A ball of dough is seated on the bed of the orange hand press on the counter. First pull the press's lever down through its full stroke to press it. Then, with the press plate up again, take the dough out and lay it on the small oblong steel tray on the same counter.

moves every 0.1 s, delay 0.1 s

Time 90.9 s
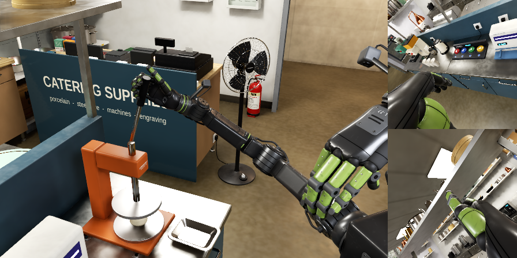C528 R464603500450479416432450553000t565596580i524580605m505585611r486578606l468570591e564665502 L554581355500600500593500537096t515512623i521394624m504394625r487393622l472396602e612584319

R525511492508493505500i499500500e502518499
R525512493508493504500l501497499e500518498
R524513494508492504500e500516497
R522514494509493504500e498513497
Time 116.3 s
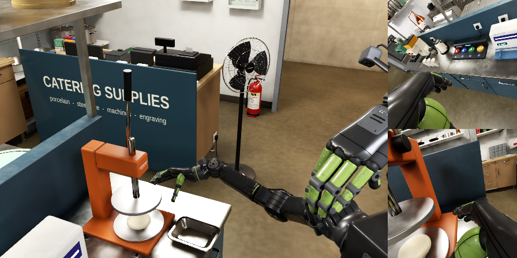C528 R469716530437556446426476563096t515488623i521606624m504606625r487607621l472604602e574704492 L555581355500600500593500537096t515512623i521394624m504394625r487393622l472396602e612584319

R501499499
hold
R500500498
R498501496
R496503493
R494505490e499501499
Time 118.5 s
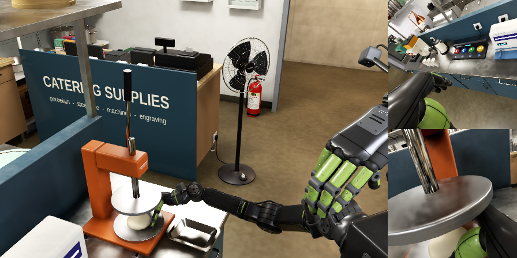C528 R449728505437556446426476563096t515488623i521606624m504606625r487607621l472604602e565710483 L555581355500600500593500537096t515512623i521394624m504394625r487393622l472396602e612584319

R496501493
hold
R500500498
hold
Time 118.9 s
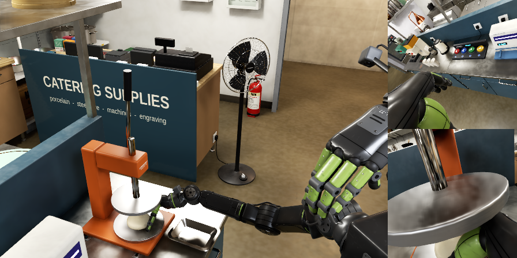C528 R447729503437556446426477563096t517488623i521606624m504606625r487607621l472604602e564711482 L555581355500600500593500537096t515512623i521394624m504394625r487393622l472396602e612584319

Rt498500500
Rt498502500i500499500r500497500l500498501
Rt498507502i500497501m500498500
Rt498503501m500497500l501498501
Rl501498501
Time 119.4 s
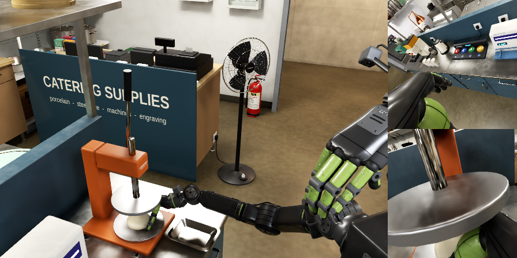C528 R447729503437556446426477563096t517491624i521604625m504605625r487604621l472602603e564711482 L555581355500600500593500537096t515512623i521394624m504394625r487393622l472396602e612584319

Rt498502501i500497501m501500500r500497500l500498501
Rt498507501i500496501m500499500
R500500498t498513503i500493502m500497501l500499501
Rt498519503i500491502m500495501r500499500
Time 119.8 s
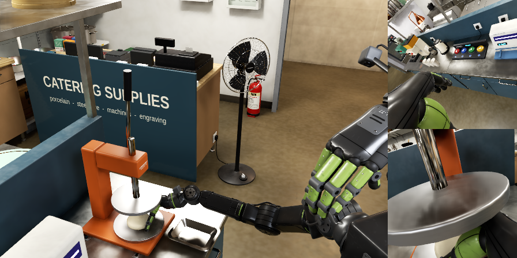C528 R447729503437556446426477563089t517496625i521599626m504603626r487601621l472601604e564711482 L555581355500600500593500537096t515512623i521394624m504394625r487393622l472396602e612584319

R501499499r500497500l500497502
Rt498510501m500498500r500497500
Rt498504500r500497500
Rt498501499r500497500
Rt498503500i500499500m500499500
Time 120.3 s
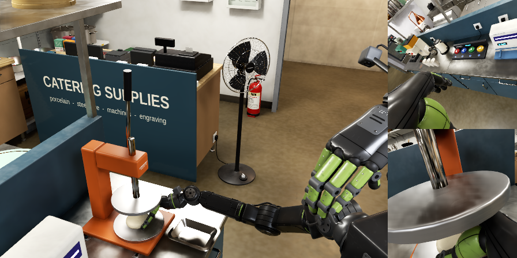C528 R447729503437556446426477563071t517510627i521592628m504599626r488599621l472598606e564711482 L555581355500600500593500537096t515512623i521394624m504394625r487393622l472396602e612584319

Rt499504500i500498500l500499500
R501499499t499505500m500498500r500498500l500499501
Ri500499499
Rt499503499i500499499
Rt499503499i500499499m500499499r500497501l500499501
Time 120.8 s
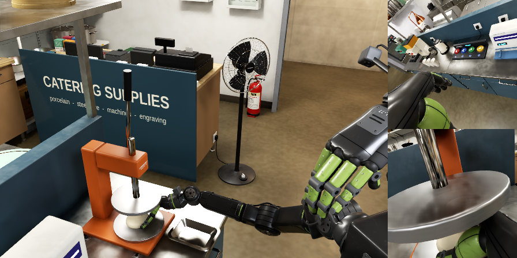C528 R447729503437556446426477563066t517512627i521589627m504597626r487597621l472597606e564711482 L555581355500600500593500537096t515512623i521394624m504394625r487393622l472396602e612584319

Rt499504499i500498500m500498500r500496501l500498501
Rt499505499i500497500m500496500r500495500l500496502
Rt499506499i500496500m500495500r500494500l500496502
Rt499506498i500496499m500495499r500494500l500496502
Ri500496499m500494500r500492500l500494502
Ri500496499m500493500r500489500l500491501
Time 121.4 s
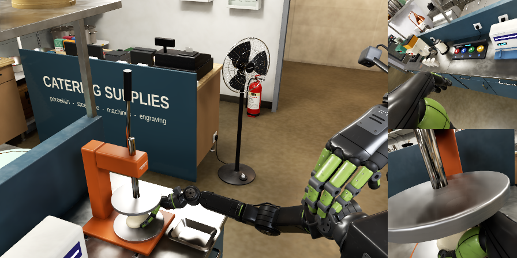C528 R447729503437556446426476563056t516517625i521583626m504592625r487592621l473592608e564711482 L554581355500600500593500537096t515512623i521394624m504394625r487393622l472396602e612584319

Rt499502499i500496499m500492500r500488500l499490501
Rr500489500l499491500
Ri500498500m500495500r500491500l498493500
R501500499t499502500
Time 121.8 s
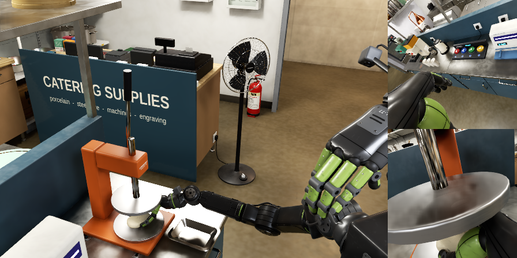C528 R447729503437556446426476563051t516515624i520579625m504585625r487583622l475583609e564711482 L555581355500600500593500537096t515512623i521394624m504394625r487393622l472396602e612584319

R501499499t499502500l498496501
R502498498t499502500r501495500l498496501
R503497498t499502500
R505496499
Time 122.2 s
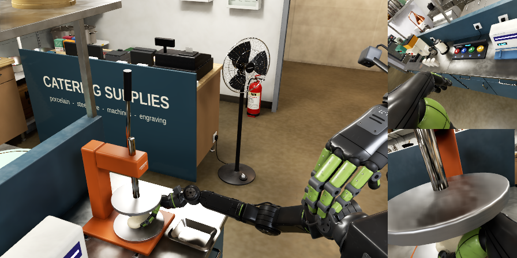C528 R448728503437556446426476563051t516514624i520578625m504583626r487579622l474580609e565711482 L554581355500600500593500537096t515512623i521394624m504394625r487393622l472396602e612584319

R507495500t499502500
R510495501l499498500
R513496502
R514496502
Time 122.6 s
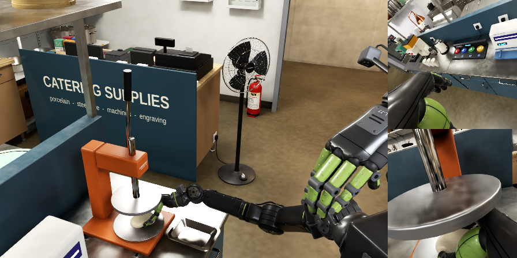C528 R451727504437556446426477563052t516514625i520578625m504583626r488579622l473578609e569711484 L554581355500600500593500537096t515512623i521394624m504394625r487393622l472396602e612584319

R515496502
R512497501
hold
Rt500502500
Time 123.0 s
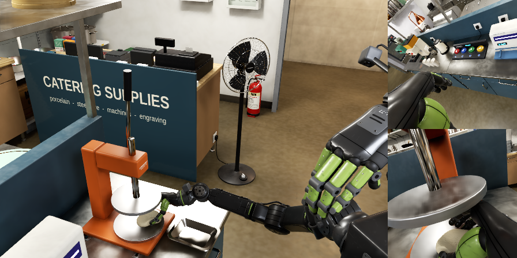C528 R456727505437556446426476563052t515514625i520578625m504583626r488578622l473578609e573712484 L555581355500600500593500537096t515512623i521394624m504394625r487393622l472396602e612584319

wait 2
R501498499
R502498498
R503498498
Rr500497500
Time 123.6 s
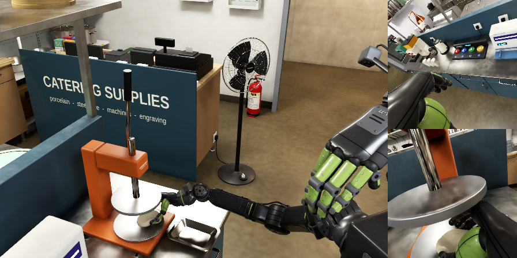C528 R456727504437556446426477563052t516514625i520578625m504583626r488578622l473578609e574713484 L555581355500600500593500537096t515512623i521394624m504394625r487393622l472396602e612584319

R502499499
R502499498
R502498498
R502498498
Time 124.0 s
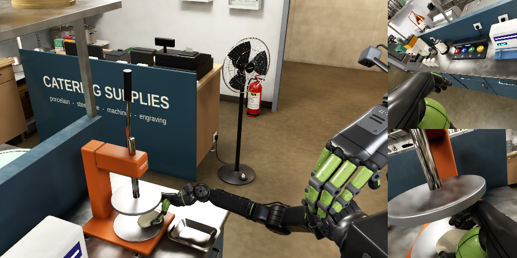C528 R457727504437556446426477563052t516514625i520578625m504583626r487577622l473578609e574713484 L555581355500600500593500537096t515512623i521394624m504394625r487393622l472396602e612584319

R502498499r500498499
hold
hold
hold
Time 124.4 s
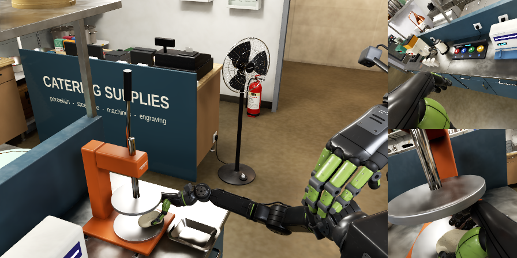C528 R457727504437556446426477563052t516514625i520578625m504583626r487577622l473578609e575713484 L555581355500600500593500537096t515512623i521394624m504394625r487393622l472396602e612584319

R504498499
R507497500e507498504
R509496501
R510495501
R512496501
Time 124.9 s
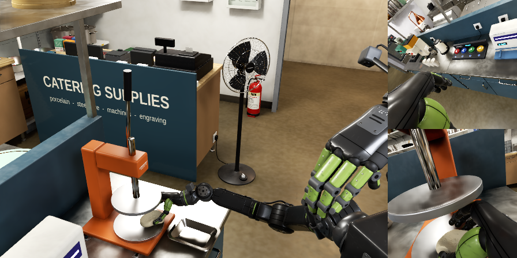C528 R460726504437556446426477563051t516514625i520578625m504583626r487577622l473578609e578712486 L555581355500600500593500537096t515512623i521394624m504394625r487393622l472396602e612584319

R513495501
R512494500
R511494499m500499500
R507496499l500499500
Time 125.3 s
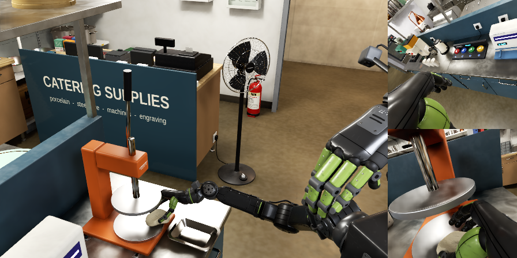C528 R465724505437556446426477563051t516514625i520578625m504583626r487576621l473578609e583713487 L555581355500600500593500537096t515512623i521394624m504394625r487393622l472396602e612584319

hold
Rt499488500i501512500m500508500r500516500l500511500
Rt499486500i501514500m500511500r500521500l501514499
Rr500515500l501511499
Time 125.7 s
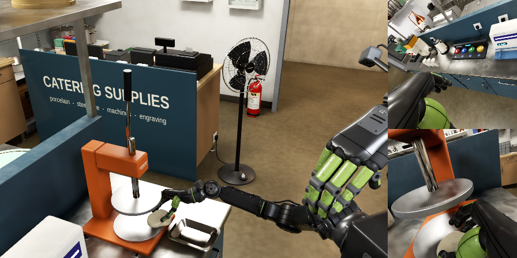C528 R466724505437556446426477563061t515509625i521585626m504586626r487585622l472584610e583713487 L555581355500600500593500537096t515512623i521394624m504394625r487393622l472396602e612584319

Rr500504500
Rt500496500i500504500m500503500r500501500l499505498
R500499500500501499500l499505498
R500499500501501499500t500495500i500505500m500505500r500504500l499506497
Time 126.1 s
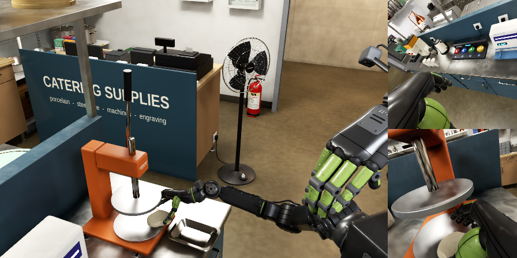C528 R466724505437556446426477563079t515500625i521594626m504594626r487595622l473593608e583713487 L555581355500600500593500537096t515512623i521394624m504394625r487393622l472396602e612584319

R500499500501500499500
R500499500501500499500t501495500i500505500m500505500r500505500l500504498
hold
R500500499501501499500t500495499i500504499m500505499r500505500l500504498
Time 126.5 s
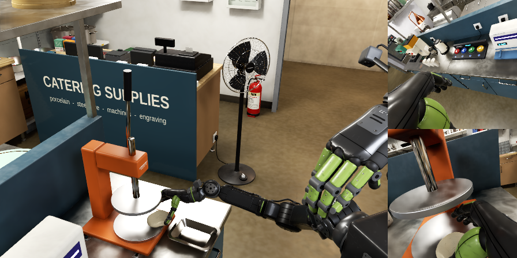C528 R465724506437557447426477563091t515494625i521600626m504599626r487600622l472599605e583712487 L555581355500600500593500537096t515512623i521394624m504394625r487393622l472396602e612584319

R500501499502501498500t500497499
R500501500502501497500t500495499i500505499m500506500r500505500l500503499
R501500500502502497500l500503499
R501501499503502496500
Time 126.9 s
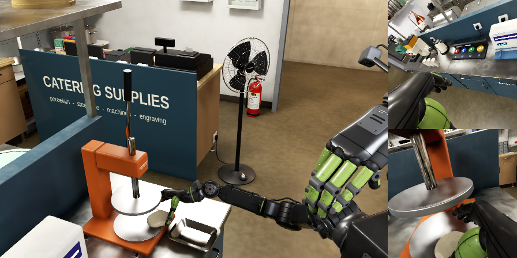C528 R465725506438560449426478564096t515489623i522605624m504605625r487606622l472603603e584711489 L555581355500600500593500537096t515512623i521394624m504394625r487393622l472396602e612584319

R500503498504502495500
R500503498505502495500
R500504497505503494500
R500504498505503494500
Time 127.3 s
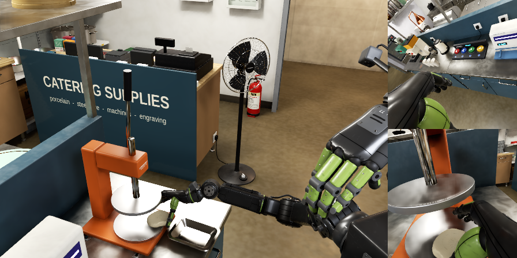C528 R466727506441568455427479565096t515488623i522606624m504607625r487607622l472603603e584709490 L555581355500600500593500537096t515512623i521394624m504394625r487393622l472396602e612584319

R500503498505503494500
R500503498505503495500
R500502499504502496500
R500501499502501498500
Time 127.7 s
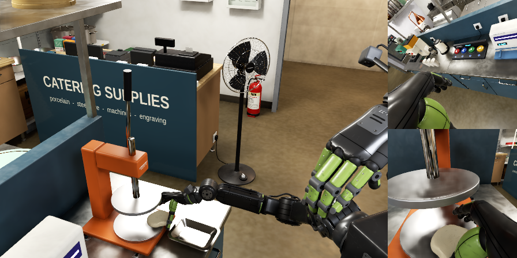C528 R465729506445575463428481567096t515488623i522606624m504607625r487607622l472603603e583709490 L555581355500600500593500537096t515512623i521394624m504394625r487393622l472396602e612584319

hold
hold
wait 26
Rt500514502i499486502m500490500r500491500l500492504
Rt500515502i499484502m500488500r500488500l500490505
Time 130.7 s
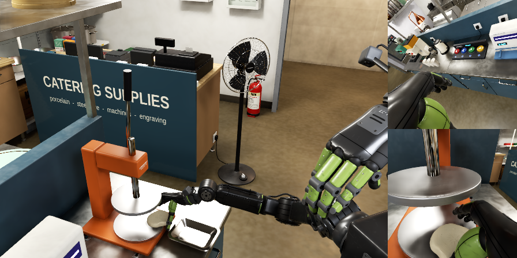C528 R465730506446576464428481567096t515488623i522606624m504606625r487606622l472603603e583709490 L555581355500600500593500537096t515512623i521394624m504394625r487393622l472396602e612584319

Rt500509501m500489500r500489500l500495502
Rt500503500i500498500r500496500l500497501
Ri500503500m499500500r500495500l500498501
Rt500504500i500501500m499500500r500495500l499499501
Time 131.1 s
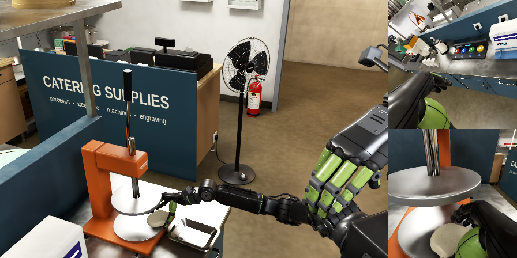C528 R465730506446576464428481567077t515500625i521591626m504594626r487594622l473591608e583709490 L555581355500600500593500537096t515512623i521394624m504394625r487393622l472396602e612584319

Rt500501500i500501500m500498500r500499500l499502499
Rt500501500i500501500m500499500r500498500l500501500
Rt500506500i500498500m500498500l500499500
Rt500508501i500497500m500498500l500499501
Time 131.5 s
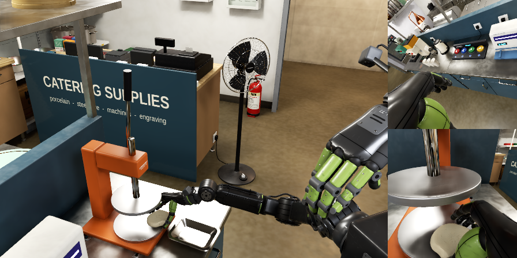C528 R465730506446576464428481567076t516502625i521593626m504593626r487591622l472592608e583709490 L555581355500600500593500537096t515512623i521394624m504394625r487393622l472396602e612584319

Ri500497500r500498500
Rt500506500i500497500m500497500r500497500l500498501
hold
Rr500497500
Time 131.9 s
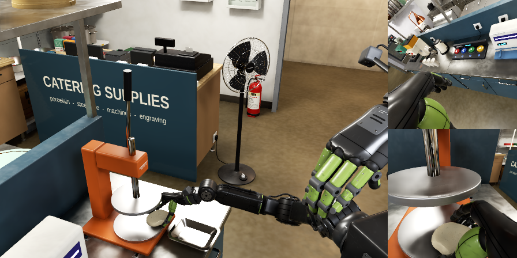C528 R465730506446576464428481567066t516509625i521589626m504590626r487589622l472590609e583709490 L555581355500600500593500537096t515512623i521394624m504394625r487393622l472396602e612584319

Rt500504500i500497500m500496500r500496500l500497500
Rt500505500r500495500l500497500
Ri500497500m500496500
Rt499505499i500497499m500496499r500495500l500498500
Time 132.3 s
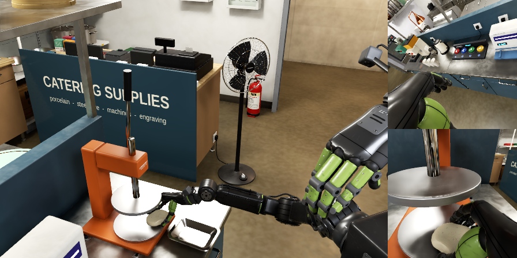C528 R465730506446576464428481567058t516512625i521584626m504587625r488586622l473585609e583709490 L555581355500600500593500537096t515512623i521394624m504394625r487393622l472396602e612584319

Rm500496499l500498500
Rt499505499i500497499m500495499r500494500l500496500
Rt500507499i500496500m500494500r500493500l500496500
R500499499t500507499i500496500m500494500l500496500
Rt500508499i500496500m500494500r500493500
R501498499i500497500m500494500r500494500l500497500
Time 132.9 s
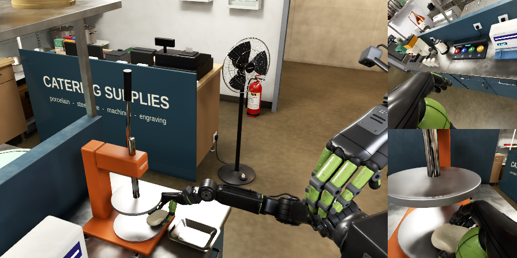C528 R465729506446576464428481567050t516516624i521580625m504583625r488581622l473580609e583708490 L555581355500600500593500537096t515512623i521394624m504394625r487393622l472396602e612584319

R501497498t500507500i500497500r499493500l500497500
R502496498t499507500i500497500m500495500l500497500
R503495498i500497500m501495500r500495499l500497500
R503495498t499507499i500497500m501494499r500495499l500497500
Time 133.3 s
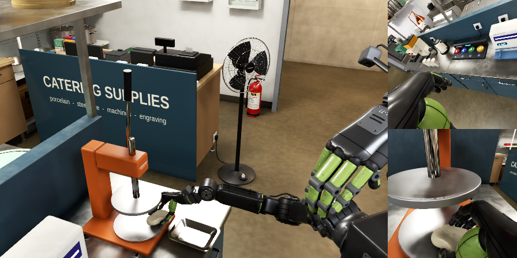C528 R466729506446576464428481567044t516519624i521576625m503579626r487577622l473577609e583708490 L555581355500600500593500537096t515512623i521394624m504394625r487393622l472396602e612584319

R504496497t500507499i500497500r500495500l500497500e504497503
R506496497t499505499i500499500r500495500l500497500e505498502
R506495497t499504500e505500501
R505496497t499502500r501496499l500498500
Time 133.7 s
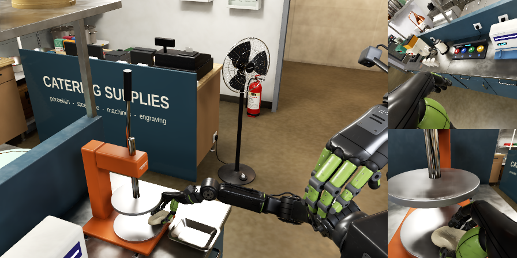C528 R468727505446576464428481567040t516520624i520574625m504576625r487574622l472573609e586708491 L555581355500600500593500537096t515512623i521394624m504394625r487393622l472396602e612584319

Rm500497500
Rt499502500
Ri500501500r500497500
Rl500499500
R502497498r500497500
R504496497500502500500
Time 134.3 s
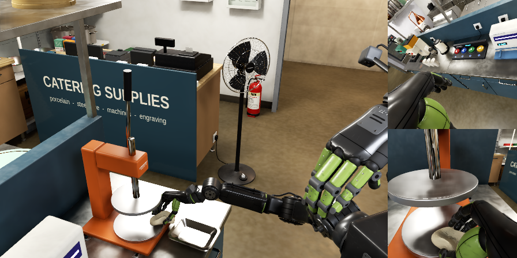C528 R469727505446576464428481567042t516518625i520574625m504575625r487572622l472572609e586708491 L555581355500600500593500537096t515512623i521394624m504394625r487393622l472396602e612584319

R506495496500503500500
R507495496501504500500t499502500
R508496496501505499500
R509496495500507500500
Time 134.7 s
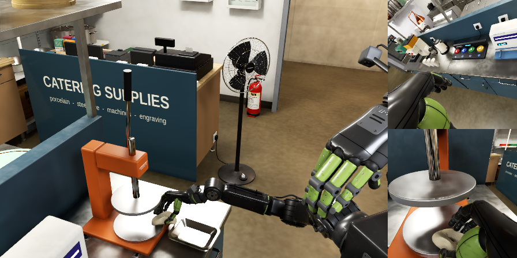C528 R471726504445576467432481571041t515518625i520575625m504574625r487571622l472572609e588711489 L555581355500600500593500537096t515512623i521394624m504394625r487393622l472396602e612584319

R510497495500509500500t500503499
R511498494501511500500
R512498494501512500500
R514499493501512500500
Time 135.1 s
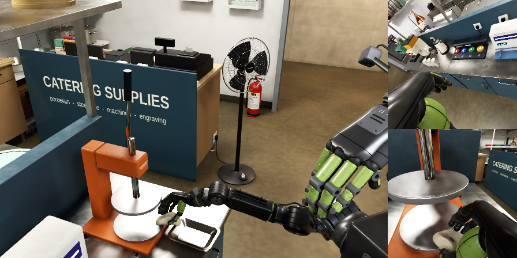C528 R475725502440577476443480580041t515518624i521575625m504574625r487571622l472571609e591718483 L555581355500600500593500537096t515512623i521394624m504394625r487393622l472396602e612584319

R515499493501513500500
R515499492501513500500
R515499492501513500500
R515500492500513500500t500498500i500501500m500503500r500505500l500507500e501512482
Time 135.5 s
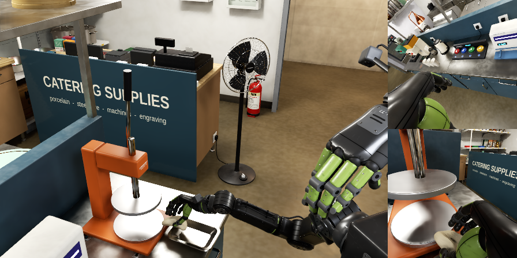C528 R481725500437577489459479589039t515520624i521575625m504574625r487570622l472571609e592725474 L555581355500600500593500537096t515512623i521394624m504394625r487393622l472396602e612584319

R514501492500513499500r500507500e500511483
R514501493501514499500e499511482
R514501492501513500500
R515503492501513500500
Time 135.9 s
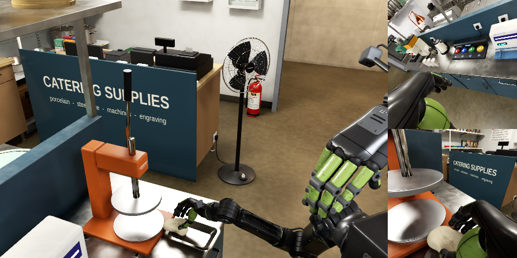C528 R488726498436577503478479595043t515518624i521575625m504576625r487576622l472578609e592730466 L555581355500600500593500537096t515512623i521394624m504394625r487393622l472396602e612584319

R515505492501512500500
R513506493501510500500
R510506494500508500500
R507506496500507500500
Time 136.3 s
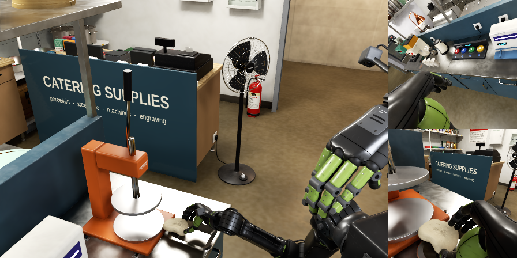C528 R494728495437576514494477597043t515517624i521576625m504576625r487577622l472578609e593734458 L555581355500600500593500537096t515512623i521394624m504394625r487393622l472396602e612584320

R505507496500506499500
R504507497500504499500
R503506498500502500500
R502505499
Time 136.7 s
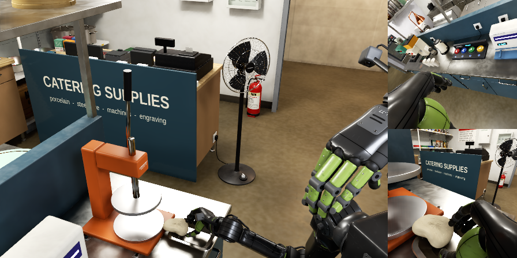C528 R496731494439577519502478597043t515517624i521576625m504576625r487577622l472578609e593735454 L555581355500600500593500537096t515512623i521394624m504394625r487393622l472396602e612584320

R502504499
R502503499e504499503
R501502500
hold
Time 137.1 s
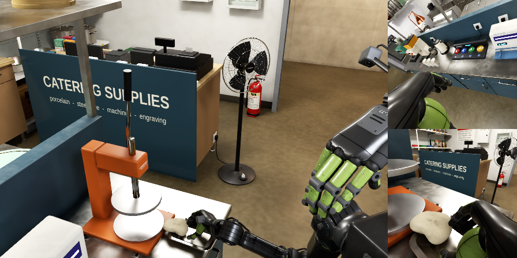C528 R496733494439577519502478597043t515517624i521576625m504576625r487577622l472578609e595735454 L555581355500600500593500537096t515512623i521394624m504394625r487393622l472396602e612584320

hold
hold
R501496499t500497500i500503500m500502500r500503500l500503500
R501494499t500495500i500506500m500505500r500506500l500506500
R500493499r500505500
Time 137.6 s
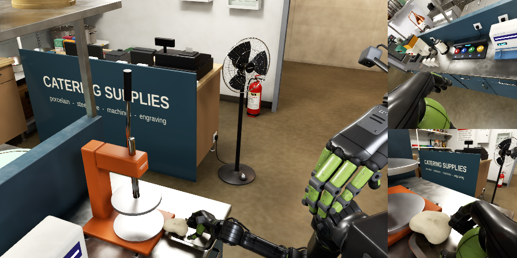C528 R497733494439577519502478597048t515515624i521578625m504579625r487580622l472582610e595735454 L555581355500600500593500537096t515512623i521394624m504394625r487393622l472396602e612584320

R499492499t500495500i500505500m500505500r500505500l501505500
R499492499t500496500i500504500m500504500
R500493500t500495500i500505500m500505500r500504500l500503500
R500494500t500495500i500504500m500504500r500504500l500503499
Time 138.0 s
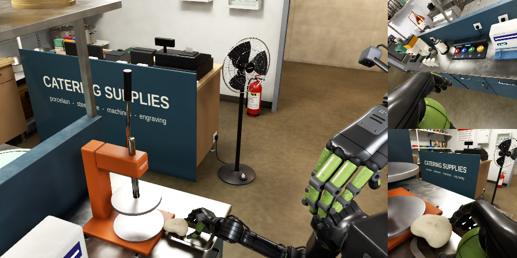C528 R496730494439577519502478597058t515510624i521584625m504584625r487584622l473587610e593735455 L555581355500600500593500537096t515512623i521394624m504394625r487393622l472396602e612584320

R499494500t500495500i500504500m500504500r500505500l500504499
R498495500500501499500t500496500i500504500m500504500r500504500
R498496500t500496500i500505500m500505500r500504500l500503499
R499497500t500495500i500505500m500505500r500504500l500504499
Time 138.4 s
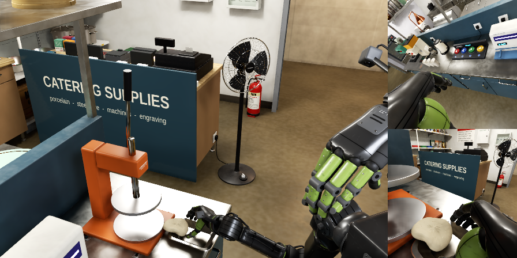C528 R495728495439577519503478597069t515505624i521589625m504589625r487590622l472591608e591735456 L555581355500600500593500537096t515512623i521394624m504394625r487393622l472396602e612584320

R499497500499500500500t500495500i500504500m500504500r500504500l500504498
R498498501499501499500t500495500i500504500m500504500r500505500l500504498
R497499501t500495500i500504500m500505500r500505500l500505498
R496499501499501499500t500496500i500504500m500505500r500505500l499506497
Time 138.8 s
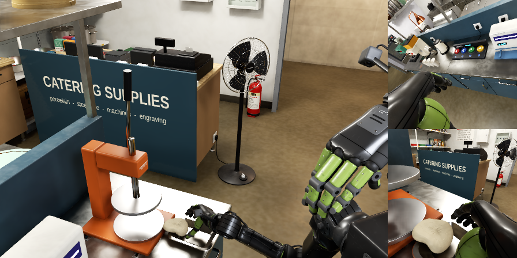C528 R495728495440578519503479598081t515498624i521595625m504595625r487596622l473593608e589734456 L555581355500600500593500537096t515512623i521394624m504394625r487393622l472396602e612584320

R495498501499501499500t500496500i500505500m500505500r500505499l499506497
R494498502499501498500t500495500i500505500m500505500r500505499l499505497
R493499502499501498500m500503500r500503500
R492500503498501498500
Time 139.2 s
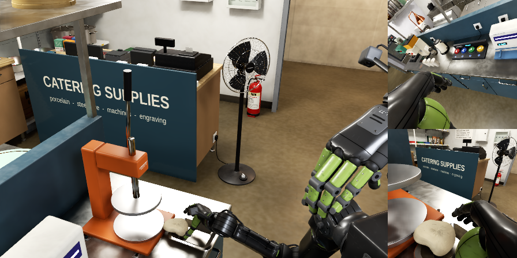C528 R492728496442580519504480598095t515492624i521602625m504601625r487602621l473597606e584734456 L555581355500600500593500537096t515512623i521394624m504394625r487393622l472396602e612584320

R491500504498502497500
R489500504498502497500
R488500504498502497500e483494505
R488502505498502497500
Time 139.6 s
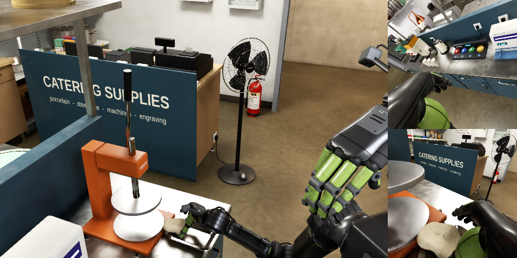C528 R488729498446583517506483598096t515491624i521602625m504602625r487603622l473598606e577732458 L555581355500600500593500537096t515512623i521394624m504394625r487393622l472396602e612584319

R489502505498502497500
R491502504498502498500
R493502503498502498500
R495503501
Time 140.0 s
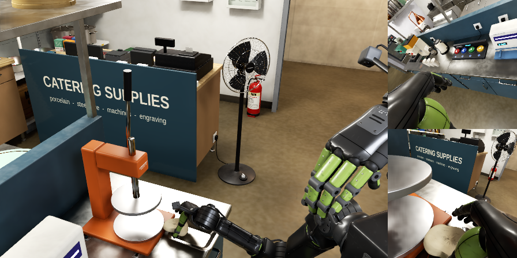C528 R483730500450585516508486599096t515491624i521602625m504602625r487602622l473598606e572730458 L554581355500600500593500537096t515512623i521394624m504394625r487393622l472396602e612584319

R498503500
R500501499
hold
Rt500501500
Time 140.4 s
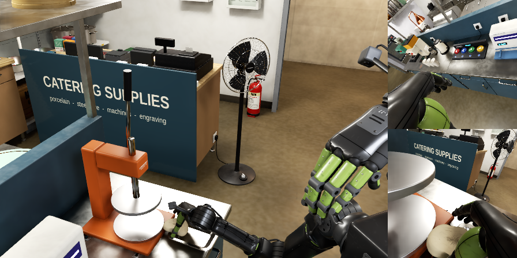C528 R482732501451586516509487599096t515491624i521602625m504602625r487602622l473598606e571730458 L555581355500600500593500537096t515512623i521394624m504394625r487393622l472396602e612584319

hold
Rt500503500i500497500m500497500r500497500l500501499
R500499499t500506501i500497501m500498500
R500499498t500510502i500495501m500497500r500495500l500499500
